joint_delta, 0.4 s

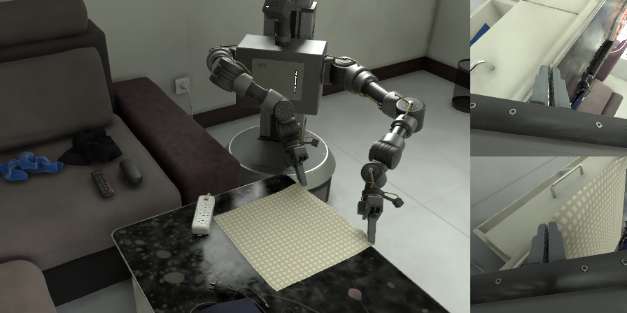R joints 106 -15 -116 91 -45 -29 -109, 551 185 8, 59 41 -69, 57 39 72, 3. L joints 86 47 -98 73 -28 -25 20, 791 429 7, 81 7 -58, 58 5 82, 4. Torso joints 212. Camera 2007 321 1026, -82 -22 -53, -26 97 0

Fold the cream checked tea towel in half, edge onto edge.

R499499499499500501500497 L500500500498500501499496
